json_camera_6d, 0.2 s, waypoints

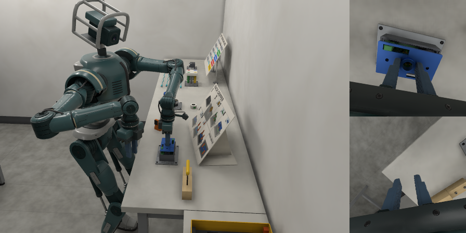R -173 145 1197, -2 89 45, 51 -38 77, 26. L -34 123 1465, -1 89 45, -5 45 -89, 29. Base. Camera 851, 2 -89 -45
{"right": {"position": [-0.173, 0.145, 1.197], "rotation": [-0.861, -0.243, 0.447, 0.508, -0.380, 0.773], "gripper": 0.026}, "left": {"position": [-0.034, 0.123, 1.465], "rotation": [0.999, 0.035, -0.039, -0.051, 0.451, -0.891], "gripper": 0.029}, "base": [0.000, 0.000, 0.000]}

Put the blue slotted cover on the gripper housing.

{"right": {"position": [-0.173, 0.145, 1.197], "rotation": [-0.861, -0.243, 0.446, 0.508, -0.380, 0.773], "gripper": 0.026}, "left": {"position": [-0.034, 0.128, 1.467], "rotation": [0.999, 0.035, -0.040, -0.051, 0.451, -0.891], "gripper": 0.000}, "base": [0.000, 0.000, 0.000]}
